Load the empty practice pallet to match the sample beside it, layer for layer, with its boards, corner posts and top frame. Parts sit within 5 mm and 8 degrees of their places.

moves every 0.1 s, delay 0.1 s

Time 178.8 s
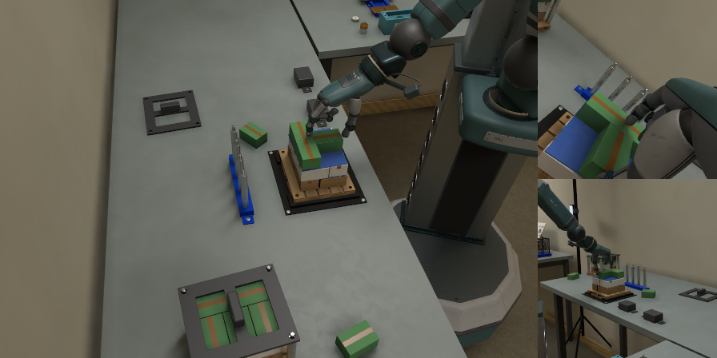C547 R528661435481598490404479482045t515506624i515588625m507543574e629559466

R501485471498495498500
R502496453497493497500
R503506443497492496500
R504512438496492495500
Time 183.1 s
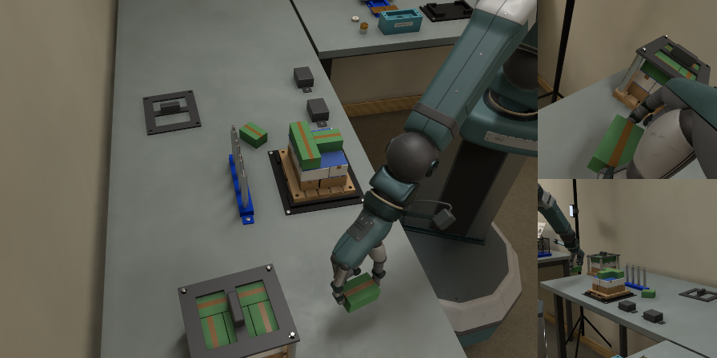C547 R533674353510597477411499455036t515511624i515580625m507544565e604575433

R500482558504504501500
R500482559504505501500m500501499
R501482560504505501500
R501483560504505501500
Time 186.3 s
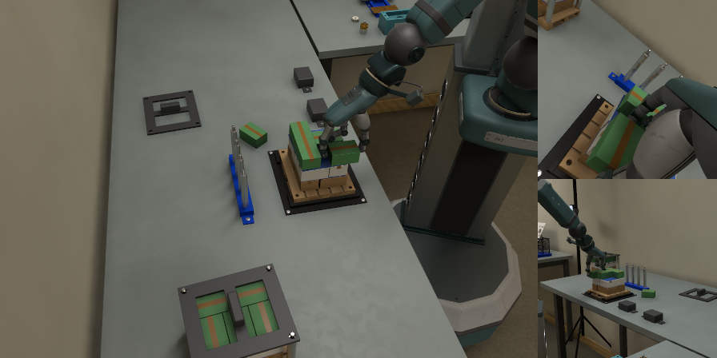C547 R535667427505599489402503482043t515507624i515585626m507545563e625559464

Rm500499507
Rm500500505
hold
hold
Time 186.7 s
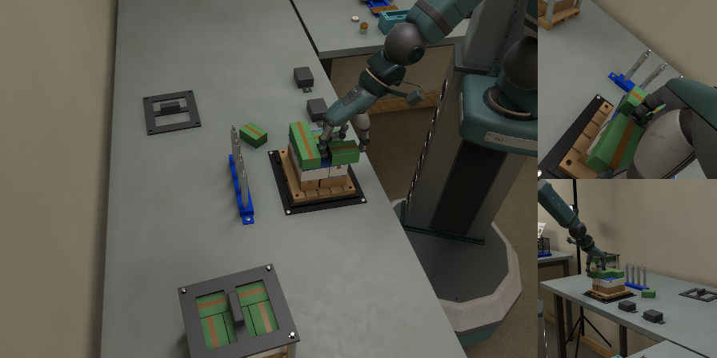C547 R535667427505599489402503482043t515507624i515586626m507543571e625559464

R503492500496500513500
R506485501492499523500
R506488501494500517500m500500501
R498497500
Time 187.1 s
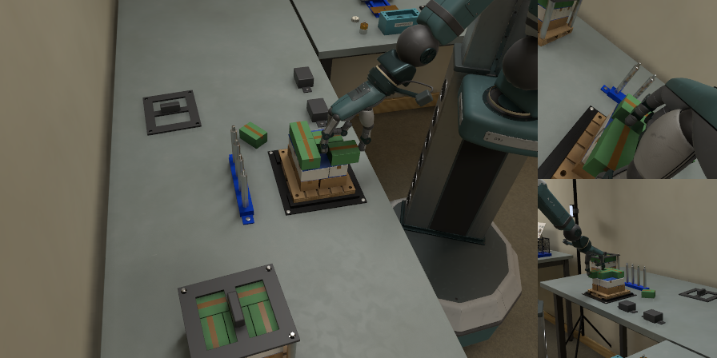C547 R535663427487598483403484482043t515507624i515586626m507543572e631558466

R490501498m500500502
R487500497501500500500
R487500497
R488500498
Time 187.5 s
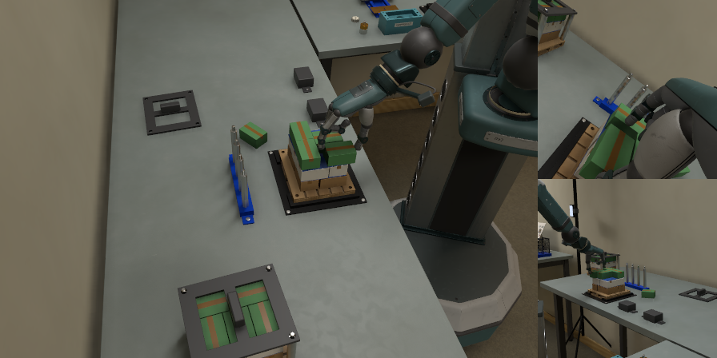C547 R532662426483597482404479483043t515507624i515586626m507543574e630559465

R493500499
hold
hold
R502497501
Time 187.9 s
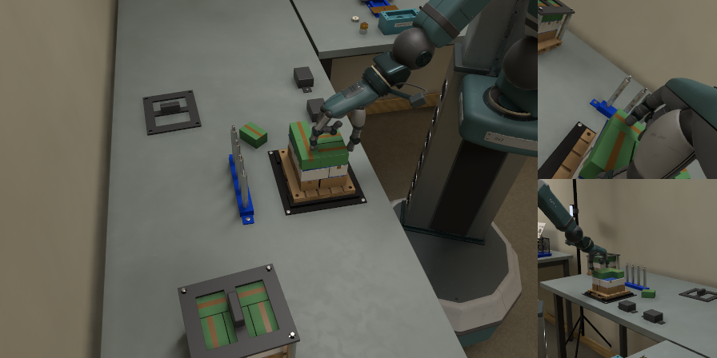C547 R529663425482597482404479483043t515507624i515586626m507543574e627559464

R504492501t500495500i500505500
R501484503499501500500
R495477506498504499500
R482480517496510495500
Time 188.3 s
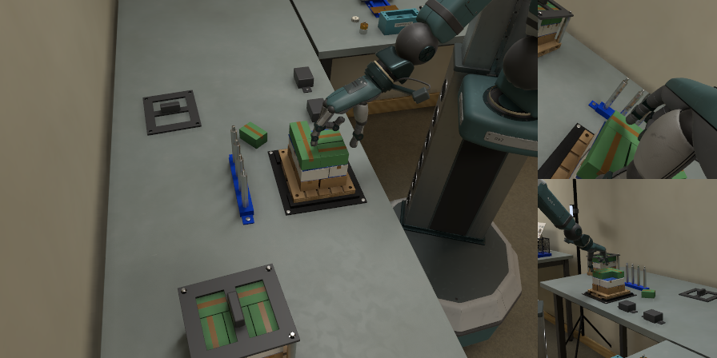C547 R529659426482597482404479483049t515503624i515590626m507543574e630559466

R469487530493517493500i500501500
R461496538491521492500
R457502543490523491500
R456505545490524491500
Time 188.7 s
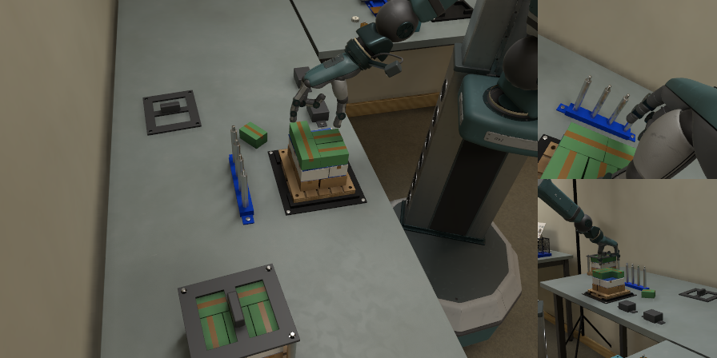C547 R518653436487596476401488507051t515502624i515592626m507543574e627559466

R457509546490523492500
R461520543491521494500
R465531539492519495500
R470539534493516496500
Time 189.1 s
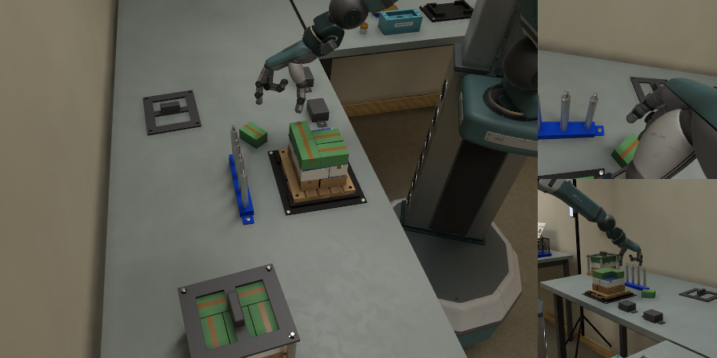C547 R500657454489593465409504541051t515502624i515592626m507543574e610563467

R475542529494514497500
R482537522496510498500
R488528514498506499500
R494515508499503500500
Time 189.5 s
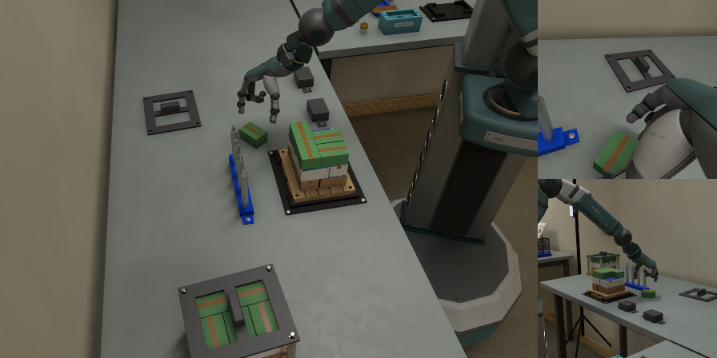C547 R489674465487590459419514557051t515502624i515592626m507543574e593572470

hold
R501501501
hold
hold
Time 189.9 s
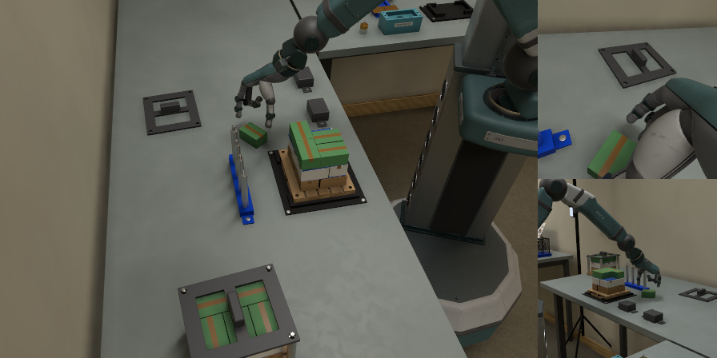C547 R488678467486590459421515559051t515502624i515592626m507543574e590574471

hold
R500509500
R499519500
R499521500
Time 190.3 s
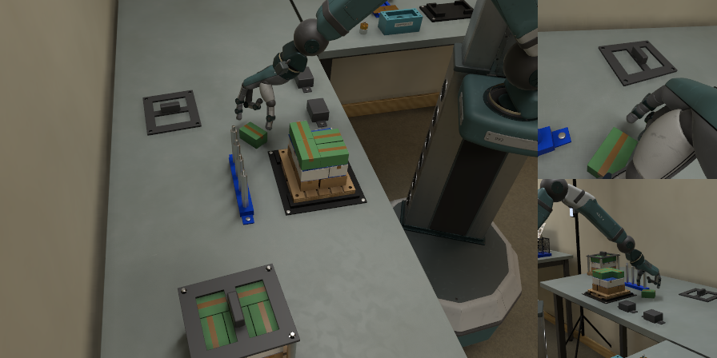C547 R488681467486590459421515559051t515502624i515592626m507543574e589575471

R500518500t500505500i500496500
R501513500
R500509500t500505500i500496500
R500505500t500505500i500496500
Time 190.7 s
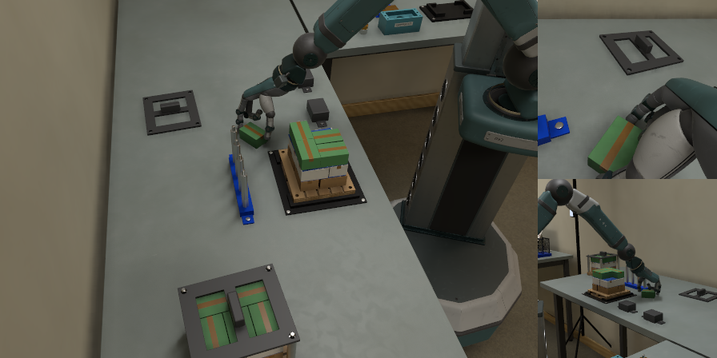C547 R488688467486590459421515559045t515506624i515588626m507543574e585578471

R500502500i500496500
R500501500t500504500i500496500
Rt500504500i500496500
Rt500499500i500496500
Rt500502500i500498500
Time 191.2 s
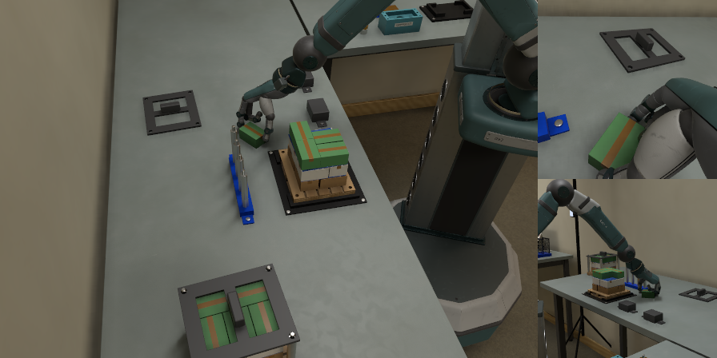C547 R487689467486590459421515559039t515509624i515583626m507543574e584579471

Rt500507500i500494500m500500498
Rt501512499i501491499m500500497
R500500500501499499500i501490499m500500497
R498500499506491496500t501512499i501489499m500500497
R497499498512481493500i501488499m500500497
R497499497516474492500m500500497
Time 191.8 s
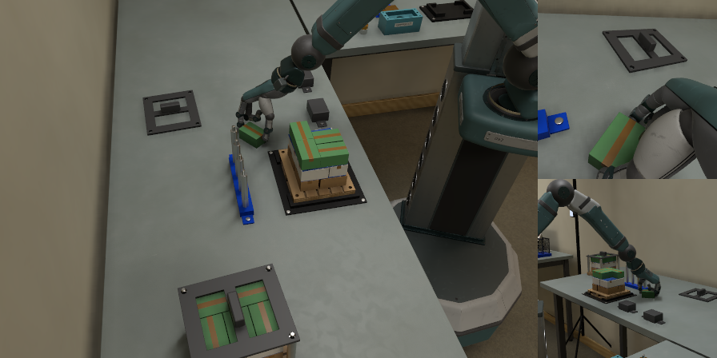C547 R487689467490592461418515555036t516512624i515582625m507543571e584579471

R497499496517470492500m500500497
R498499495517468494500
R499500495517467497500t500512499m500500497
R499501495517466499500
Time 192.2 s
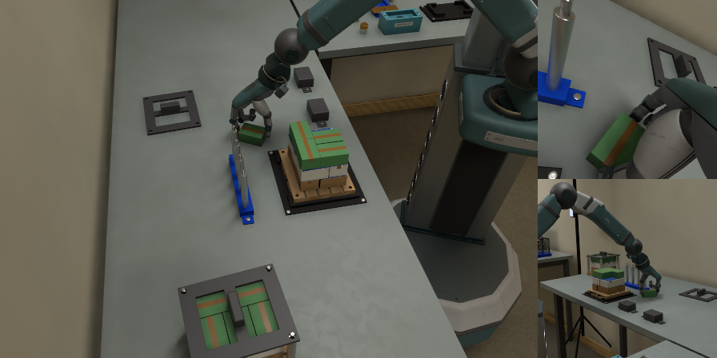C547 R487689466513598487403515519036t516512624i515582625m507543567e581582470

R500501495517467501500m500500497
R501501495515470502500
R502499496513476503500
R502488497507486502500m500501499
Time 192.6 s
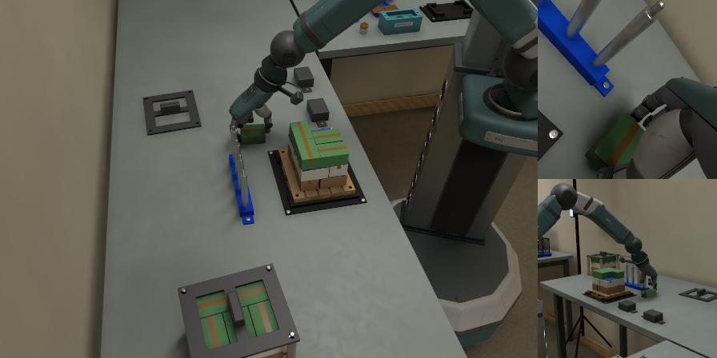C547 R487688466510598518404515475036t516512624i515582625m507543564e580582468

R504474498
R512465495499500499500
R523462491498502499500
R533459487497503499500
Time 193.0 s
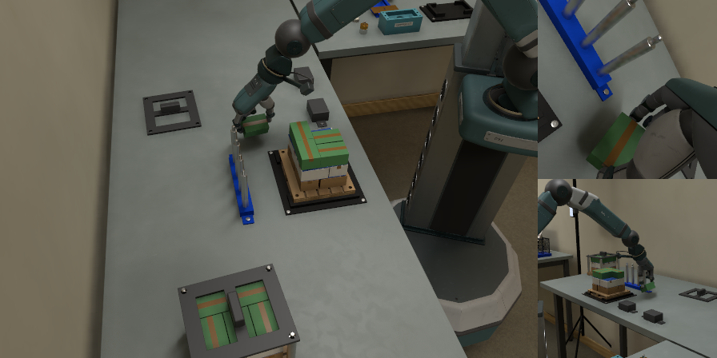C547 R489679464506597525408515464037t515512624i515582625m507544563e586577467

R541456484496503499500
R544455483496503498500
R546458481496503497500
R551471479495504497500
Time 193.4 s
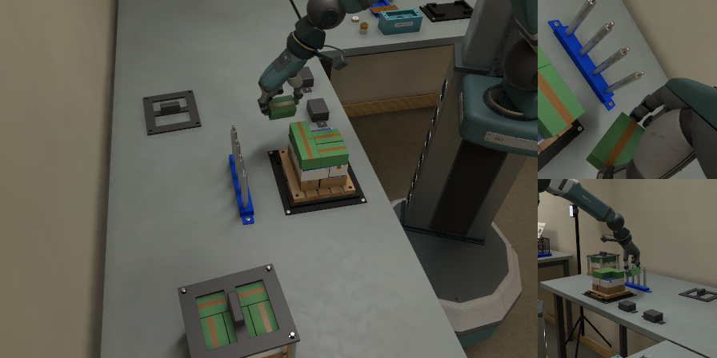C547 R506660458508598520407514467037t515512624i515582625m507544563e606565466

R554486478495503497500
R544502482496502498500
R529513487497502498500
R514512492
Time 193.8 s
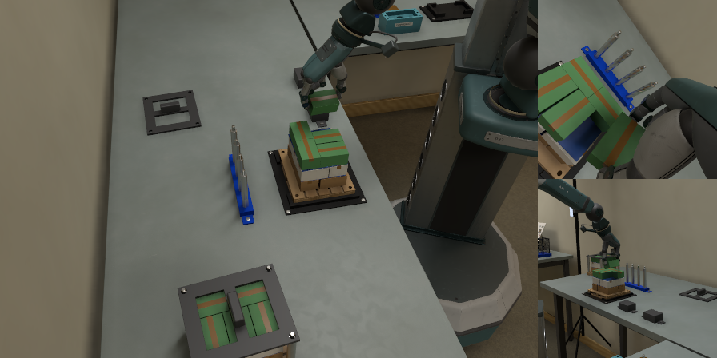C547 R527653449511599513406514470036t515512624i515582625m507544563e626559467

R505504497
hold
R500500499
hold
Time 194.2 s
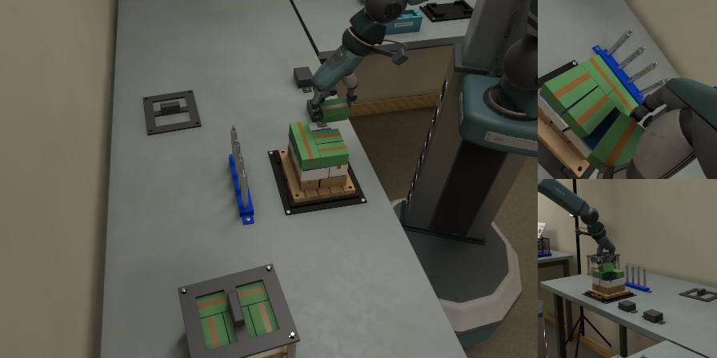C547 R531656448512599512406515470036t515512624i515582625m507544563e628559467

R500501501500501501500
R501503503499502502500
R501510502
R500517500
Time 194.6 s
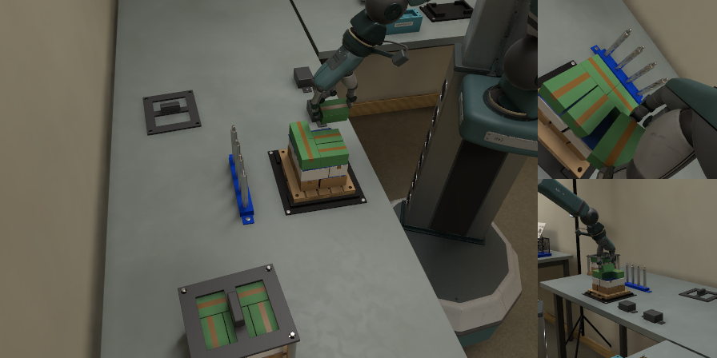C547 R531657448511599511405514472036t515512624i515582625m507544563e628559467

R499519500
R500518500
R501512498500499501500
R501507496
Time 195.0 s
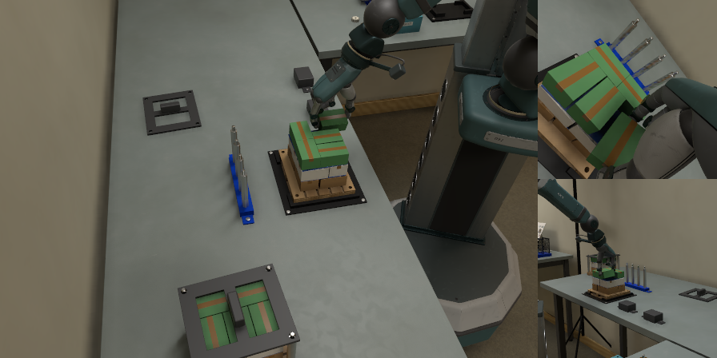C547 R531665448511599511405514472036t515512624i515582625m507544563e624560466

R501504496500499500500
R501503496t501509499i501491499
Rt500503500i500497500
Rt501499500i500501500
